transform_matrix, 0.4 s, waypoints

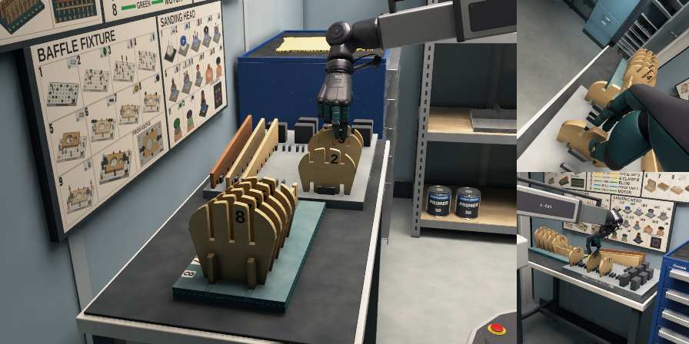R 635 -64 130, 0 0 -100, 11 99 0, 21, tips 15 30 122, 24 65 123, 6 65 123, -8 32 78, -18 32 70. Base. Camera 625 1204 518, 16 -92 -36, -99 -15 -4
matrix: -0.994 0.108 -0.002 0.635 0.108 0.994 -0.002 -0.064 0.002 -0.002 -1.000 0.130; gripper: 0.021; thumb: 0.015 0.030 0.122; index: 0.024 0.065 0.123; middle: 0.006 0.065 0.123; ring: -0.008 0.032 0.078; little: -0.018 0.032 0.070
base: 0.000 0.000 0.000

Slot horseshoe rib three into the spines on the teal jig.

matrix: -0.994 0.108 -0.002 0.634 0.108 0.994 -0.002 -0.064 0.002 -0.002 -1.000 0.126; gripper: 0.016; thumb: 0.015 0.034 0.122; index: 0.024 0.062 0.123; middle: 0.006 0.062 0.123; little: -0.018 0.033 0.070
